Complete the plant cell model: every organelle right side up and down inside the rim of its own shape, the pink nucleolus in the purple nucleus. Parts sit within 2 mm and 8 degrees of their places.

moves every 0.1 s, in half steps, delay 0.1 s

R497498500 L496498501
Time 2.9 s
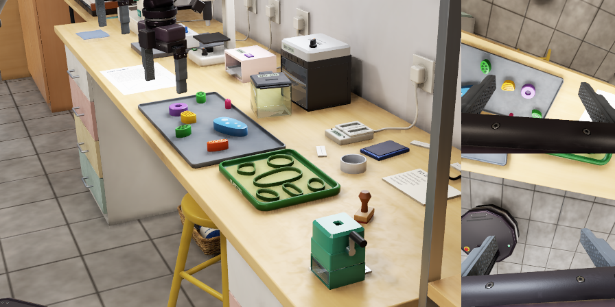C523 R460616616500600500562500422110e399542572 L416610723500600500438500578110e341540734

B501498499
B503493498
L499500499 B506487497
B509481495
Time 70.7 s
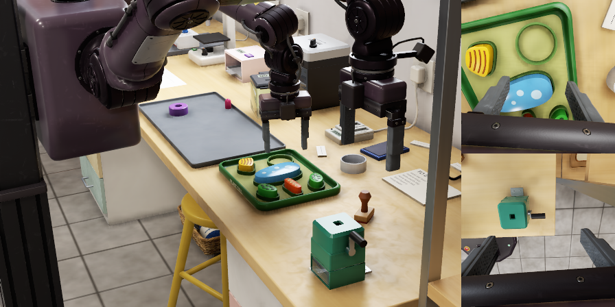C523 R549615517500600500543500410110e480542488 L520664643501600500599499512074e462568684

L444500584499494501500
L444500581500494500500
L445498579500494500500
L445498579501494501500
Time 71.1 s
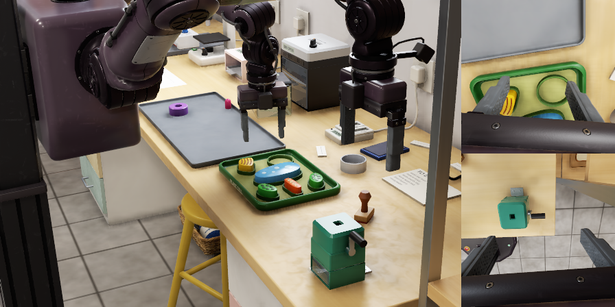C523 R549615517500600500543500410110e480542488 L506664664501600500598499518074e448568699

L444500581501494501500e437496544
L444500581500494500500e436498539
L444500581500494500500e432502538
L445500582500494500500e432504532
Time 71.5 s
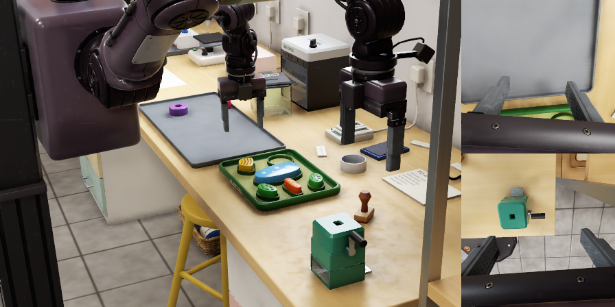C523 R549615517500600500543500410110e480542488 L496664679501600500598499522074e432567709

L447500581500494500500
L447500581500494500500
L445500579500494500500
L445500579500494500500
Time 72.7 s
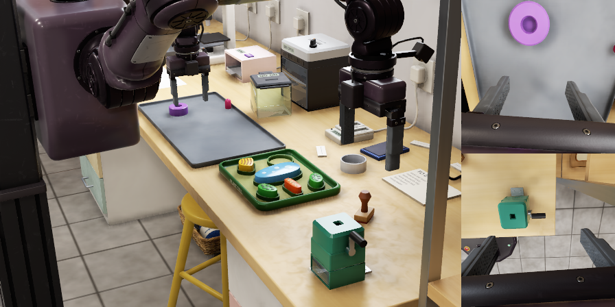C523 R549615517500600500543500410110e481542488 L460664733500600499594500535074e390577716

L452514566501494499500
L462526551501496499500
L480536526501498501500
L494538508
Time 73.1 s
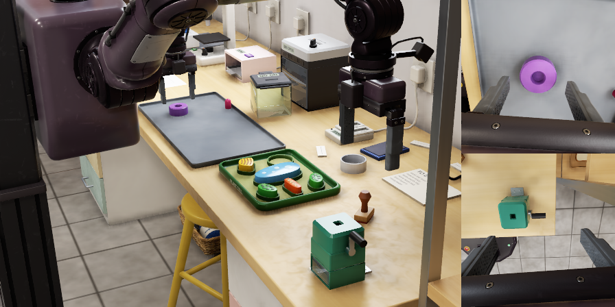C523 R549615517500600500543500410110e481542488 L452671745500600499592500538074e387580716

L499528499
L500516497
hold
hold
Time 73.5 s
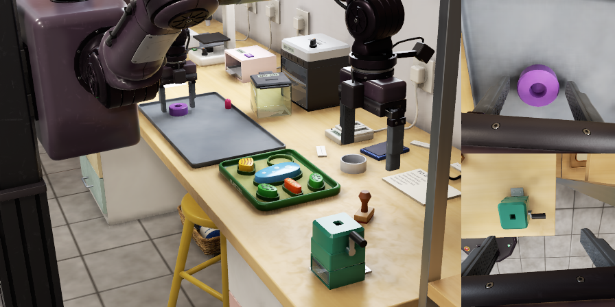C523 R549615517500600500543500410110e481542488 L452674745500600500592500538074e388580716

L499498499500500500468
hold
hold
hold
hold
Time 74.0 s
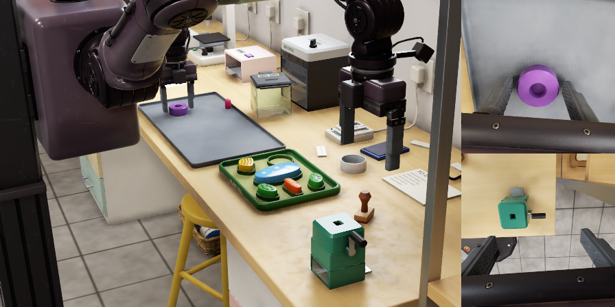C523 R549615517500600500543500410110e481542488 L452674745500600500592500538054e389580716

hold
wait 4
L500498497
hold
hold
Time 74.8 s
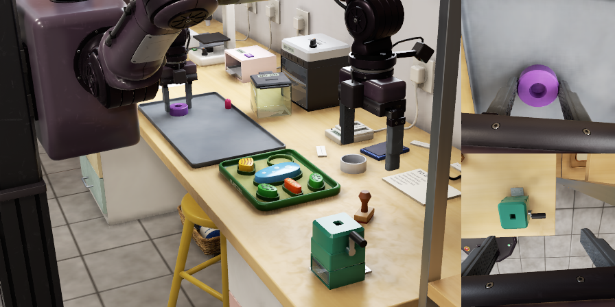C523 R549615517500600500543500410110e481542488 L452674744500600500592500538053e389580716

hold
L499488499
L499476499
L500460497
L505448490
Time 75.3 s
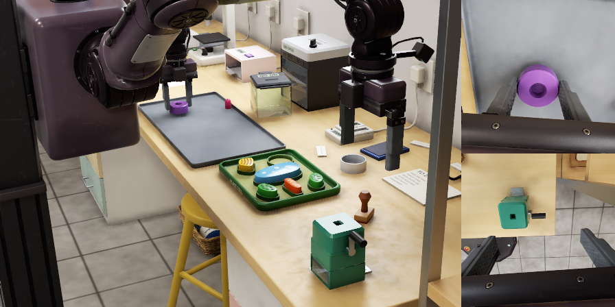C523 R549615517500600500543500410110e481542488 L452670744500600500592500538053e387580716

L520454466
L538468441
L550484427500500500500
L552494423
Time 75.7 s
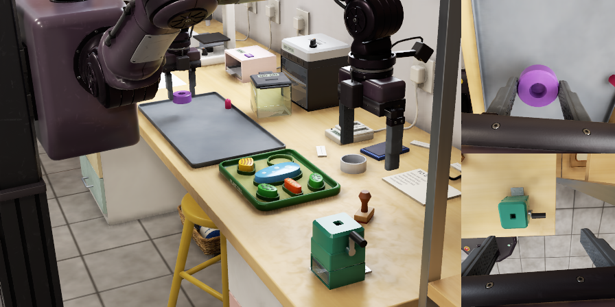C523 R549615517500600500543500410110e481542488 L460662733500600500592500538053e391578716

L552498423
L553500425
L553500425
L553498425
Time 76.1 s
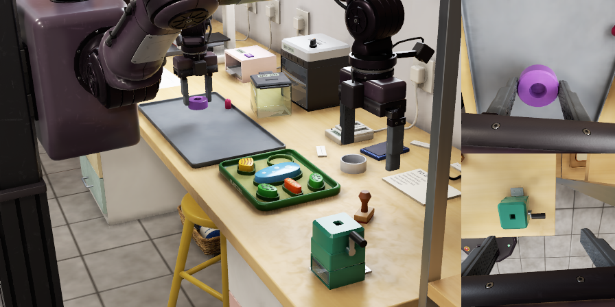C523 R549615517500600500543500410110e481542488 L471663719500600500592500539053e401575717

L552498423e561484496
L552498423e566482492
L552498423e570486488
L550498425e572488484
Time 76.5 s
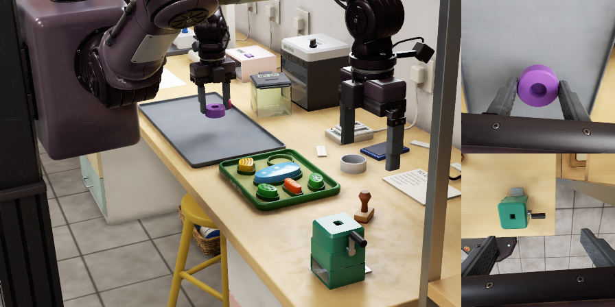C523 R549616517500600500543500410110e481542488 L483662702500600500592500539053e416572715

L553496425
L553498425e579486471
L553500425e578478464
L552498426e577486460
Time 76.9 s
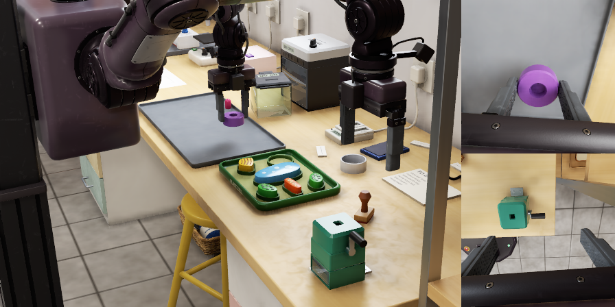C523 R549616517500600500543500410110e481542488 L497662683500600500592500538053e432568709

L550498425e571494460
L552500426
L552498426
L549498426
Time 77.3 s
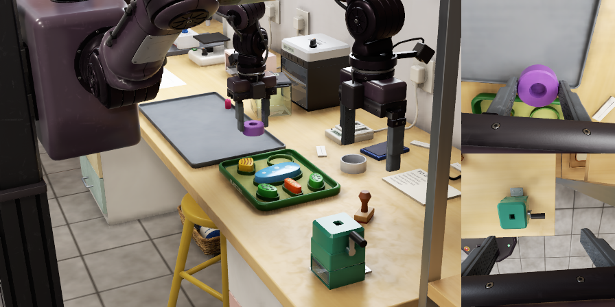C523 R549616517500600500543500410110e480542488 L509662666500600500592500539053e448568699

L550500427
L549506432
L534522451
L517536474
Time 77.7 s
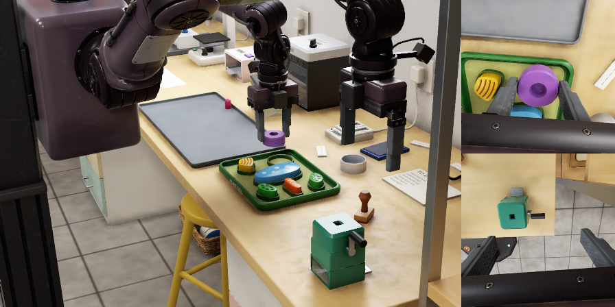C523 R549616517500600500543500410110e480542488 L519664652500600500592500538053e460571688

L506532492
L499520501
L496508501
hold
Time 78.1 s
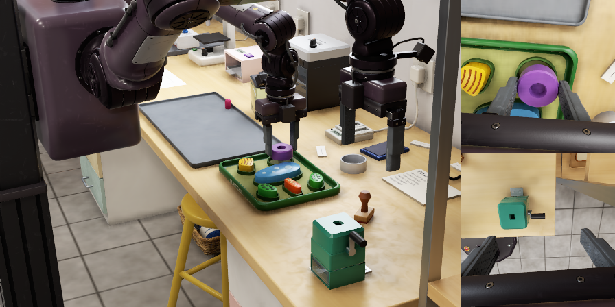C523 R549615517500600500544500410110e480542488 L520670650500600500592500539053e461574687

hold
L497500500
L494502500
L493502501503500500500
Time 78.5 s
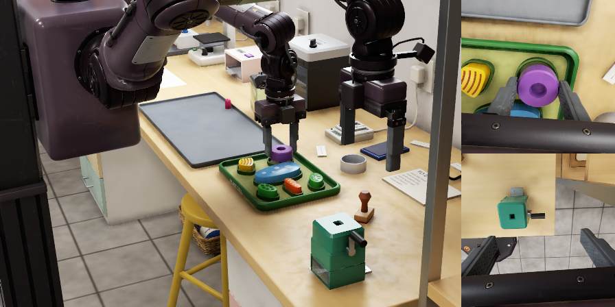C523 R549616517500600500543500410110e480542488 L520671650500600500592500538053e461574687

L494504500e505498493
L497504500e505498493
L499504501e503504497
L499506501e503504497
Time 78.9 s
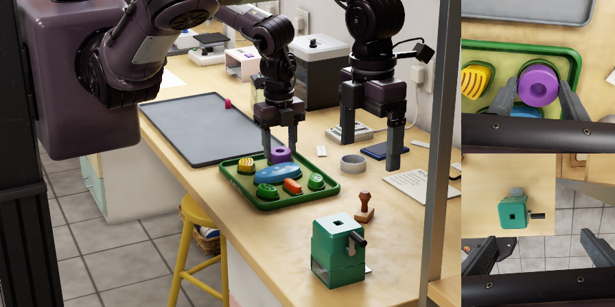C523 R549615517500600500543500410110e480542488 L520672650500600501592499538053e462574686

L496506501
L497504500
L497506500
L497506500
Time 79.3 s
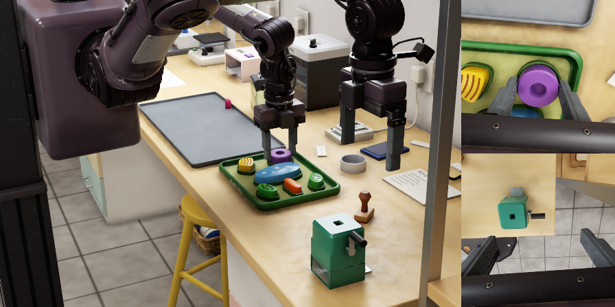C523 R549616517500600500544500410110e480542488 L520673650500600501592500538053e462575686

hold
L497502500
hold
hold
L499498501
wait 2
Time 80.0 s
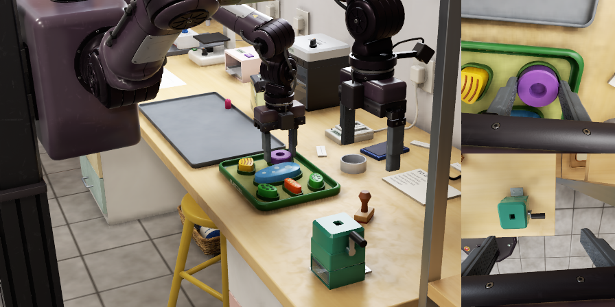C523 R549616517500600500543500410110e480542488 L520674650500600501592500538053e462575686

hold
L497498500500500500515
L497498500500500500508
hold
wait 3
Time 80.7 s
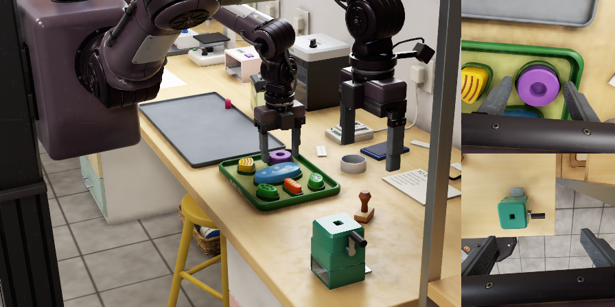C523 R549616517500600500543500410110e480542488 L520673650500600501592500538061e462575686

hold
L499494501
L497486500499498499500
L497476500
L496472501
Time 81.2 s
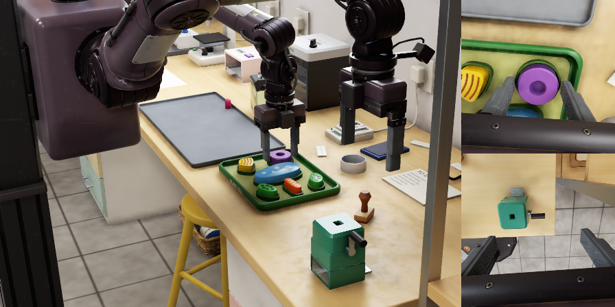C523 R549616517500600500543500410110e480542488 L520671650500600501592499539061e462573687

L496478501
L497486500
hold
L499498501
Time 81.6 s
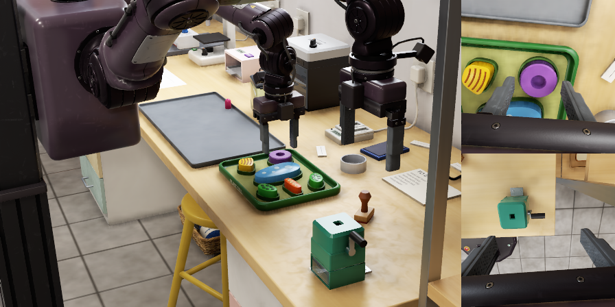C523 R549616517500600500543500410110e480542488 L520667650500600501592499539061e461572687

hold
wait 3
L496500501
L497500503
hold
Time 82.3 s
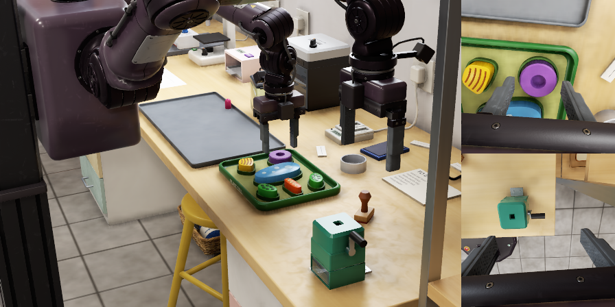C523 R549616517500600500543500410110e480542488 L520668650500600501592499539061e461572687

hold
L494494505500498500475
L491488514500496500500
L486484526500492500500
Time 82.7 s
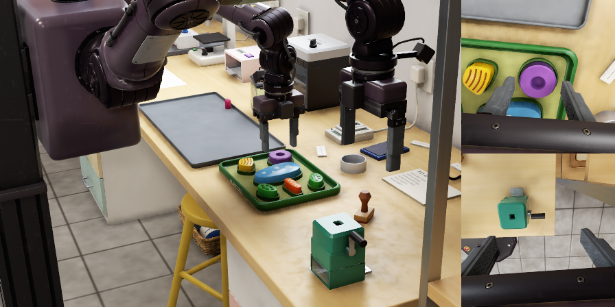C523 R549616517500600500543500410110e480542488 L519667651500600501591500541061e460571688

L481482539499488501500
L476482554499482501500
L471486567500476500500
L469492576500472500500e457496539
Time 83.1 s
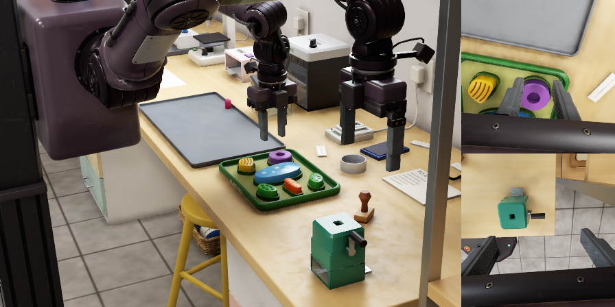C523 R549616517500600500543500410110e480542488 L514663665500600500583500555036e453570696

L466496582500470500500e456498537
L465498583500470500500e453502537
L463498585500470500500e453506535
L465496583500470500500e450502532
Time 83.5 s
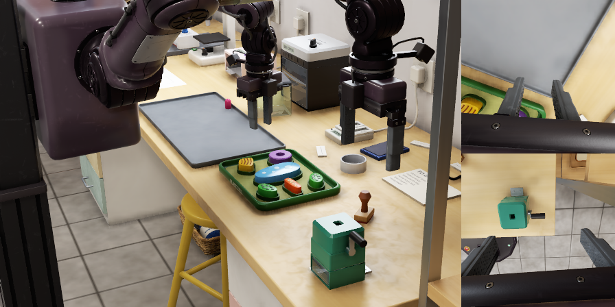C523 R549615517500600500543500410110e480542488 L506663684500600500568500573036e441570705

L466496585500470500500
L465498583500470500500
L465498583500470500500
L466498585500470500500
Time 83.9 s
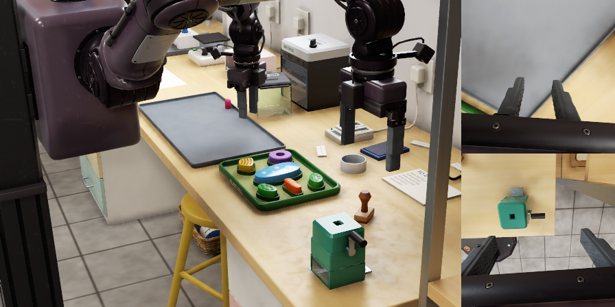C523 R549616517500600500543500410110e481542488 L500662700500600499552501585036e430572711

L469498585501470501500
L470500584501470501500e476502509
L472500585500472500500e481500506
L475498585500474500500
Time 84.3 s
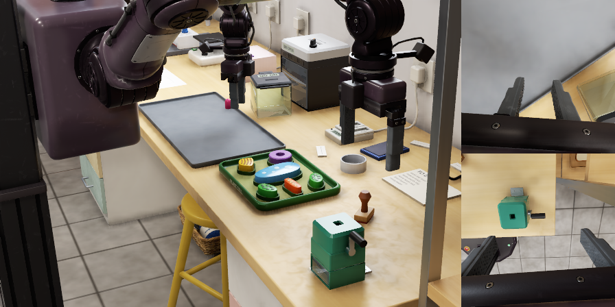C523 R549615517500600500543500410110e481542488 L494662719499600499531501595036e423572713

L477500588500474500500
L480502588501474499500
L482502587501476499500
L482504581501478501500
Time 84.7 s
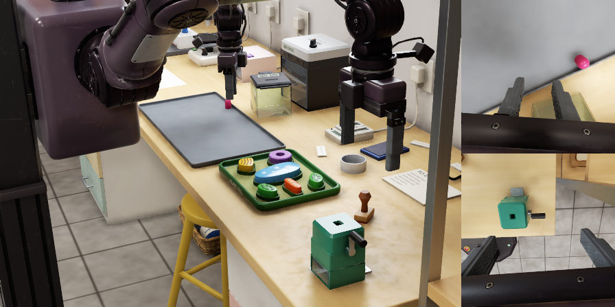C523 R549615517500600500543500410110e481542488 L489663739500600499512501599036e422574714

L485508570501480501500
L490516552501484499500
L493520534501490499500
L495518515
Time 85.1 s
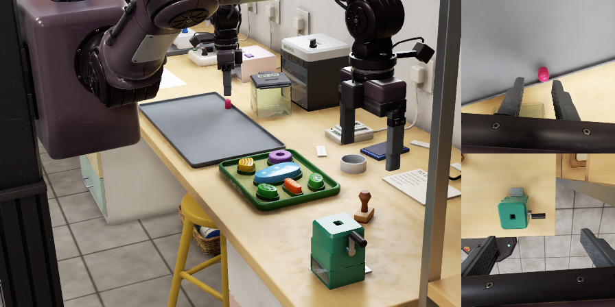C523 R549615517500600500543500410110e480542488 L487667751499600499500501600036e426578713

L498512504500498500500
L499508499
L497502497
hold
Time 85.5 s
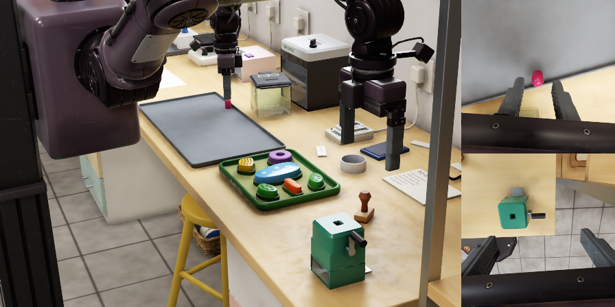C523 R549615517500600500543500410110e480542488 L487668751499600499499501600036e427579713

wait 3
L499498499
hold
L497498497
hold
hold
L499504499
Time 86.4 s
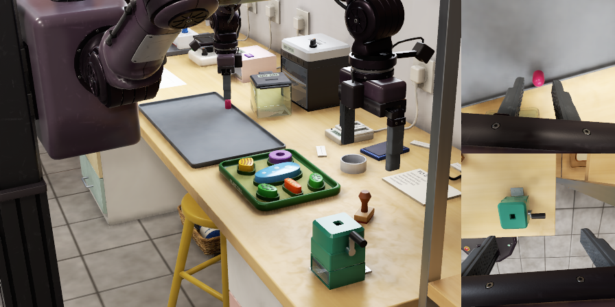C523 R549615517500600500543500410110e480542488 L487668751499600499499501600036e427579713

L499510499
L499518499501500499500
L499522499
L499520499
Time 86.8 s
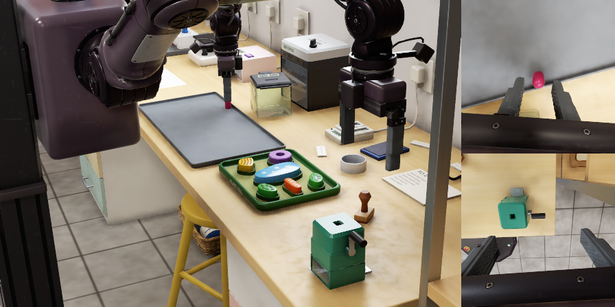C523 R549615517500600500543500410110e480542488 L487671751500600500499500600036e427580713

L497510500
L497504500
hold
hold
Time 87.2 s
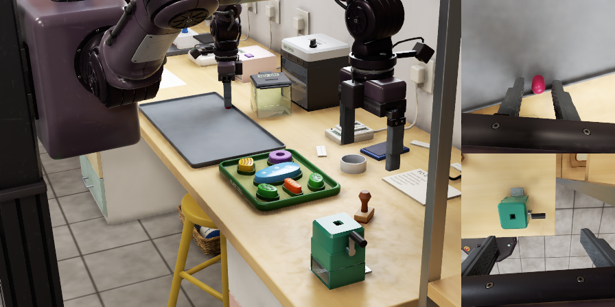C523 R549615517500600500543500410110e480542488 L487674751500600500499500600036e428581713

L499498499500500500473
hold
hold
hold
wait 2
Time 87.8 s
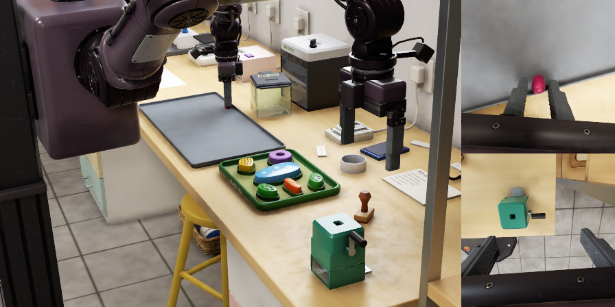C523 R549615517500600500543500410110e480542488 L487674751500600500499500600017e428581713

hold
hold
L496488498e501488499
L496476498
L498460491500502500500
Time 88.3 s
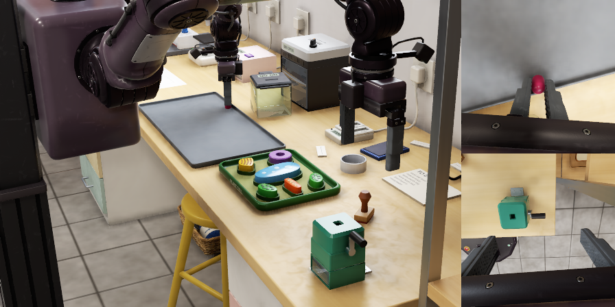C523 R549616517500600500543500410110e480542488 L487671751500600500499500600017e427579713

L497452481500504500500
L501456453500512500500
L511464425500522500500
L514474411500526500500
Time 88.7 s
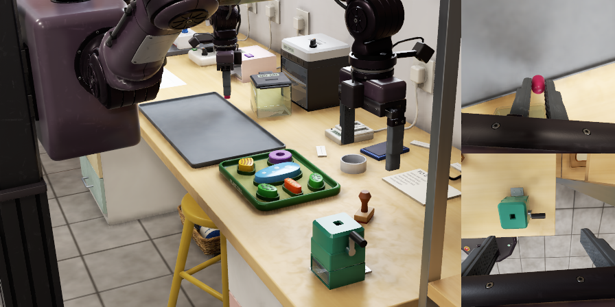C523 R549615517500600500543500410110e480542488 L488662742500600500509499600017e422574714

L514484409500526500500
L517490409500526500500
L520492409497528500500e516488494
L521494410497528500500e524486491
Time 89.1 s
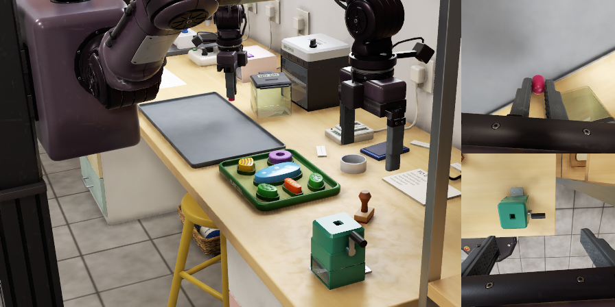C523 R549615517500600500543500410110e480542488 L493660721500600500529500596017e421572714

L524494411500526500500e532482487
L527496411500526500500e541478482
L528498412500528500500e543482479
L530498414500528500500e548492478
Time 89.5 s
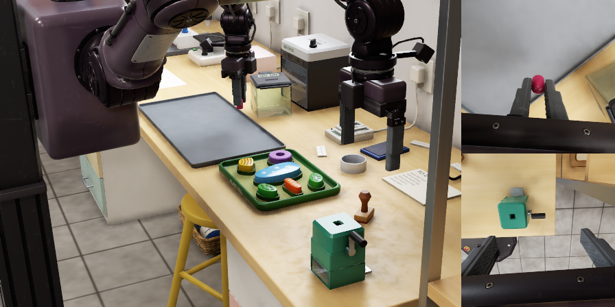C523 R549616517500600500543500410110e481542488 L498659704500600501546499589017e429568710

L532498414499526499500e551494476
L534498415499526499500
L531498415500526500500
L530498414499526501500
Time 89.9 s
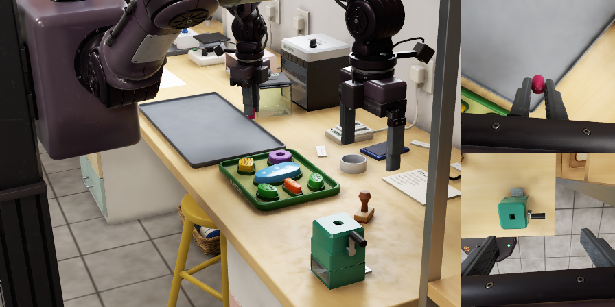C523 R549616517500600500543500410110e481542488 L507659682500600501565499576017e440567705

L531496412499526499500
L531496415499528499500e555494456
L530498416500528500500e556492449
L530502416500526500500e555500447
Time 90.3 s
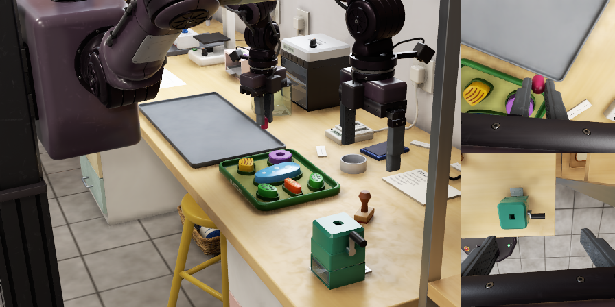C523 R549616517500600500543500410110e480542488 L513658665500600500578500562017e452565695

L529508419499524499500e552506447
L520520441499518499500
L510530467500510500500
L502530487500506500500
